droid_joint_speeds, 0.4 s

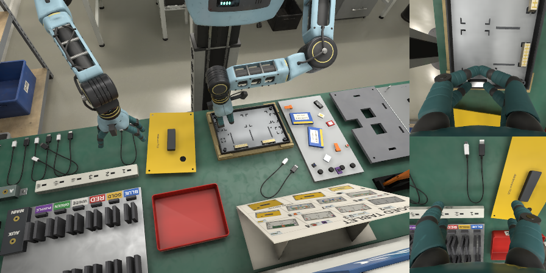R joints 74 91 -98 114 80 -68 -65, 358 -422 941, 0 0 -100, 0 100 0, 112, tips 19 -66 131, 19 66 131, -19 66 131, -19 -66 131. L joints 56 -2 -97 87 -123 96 95, 300 -58 868, -1 21 -98, 100 2 0, 0, tips 19 7 126, 19 -2 124, -19 -19 131, -19 18 131. Torso joints 801. Base. Camera 801 -274 1631, -49 14 -86, 20 98 5

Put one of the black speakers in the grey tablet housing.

[0.00, 0.00, 0.00, 0.00, 0.00, 0.00, 0.00, 0.00, 0.000, 0.000, 0.000, 0.000, 0.000, 0.000, 0.000, 0.000, 0.000, 0.000, 0.000, 0.000, 0.00, -0.01, -0.01, -0.03, 0.00, 0.00, -0.01, 1.00, 0.000, 0.000, 0.000, 0.000, 0.000, 0.000, 0.000, 0.000, 0.000, 0.000, 0.000, 0.000, 0.000, 0.000, 0.000, 0.000]
